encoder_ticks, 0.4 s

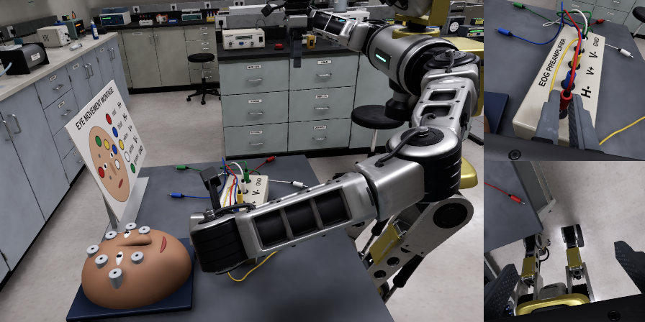R joints 104 38 -66 118 -63 113 -92, 315 -130 277, 0 0 -100, 0 -100 0, 110. L joints 75 63 -88 50 -30 93 -107, 474 383 94, 3 -87 -50, -100 -4 0, 11. Torso joints 405. Base. Camera 407 880 487, 7 -88 -48, -100 -5 -5
3233,2482,1300,3387,1331,3328,996,110,2905,2764,1046,2615,1712,3108,834,11,405,0,0,2048

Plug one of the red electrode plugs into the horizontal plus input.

3233,2481,1299,3386,1330,3328,995,110,2887,2753,1047,2598,1714,3105,816,0,405,0,0,2048
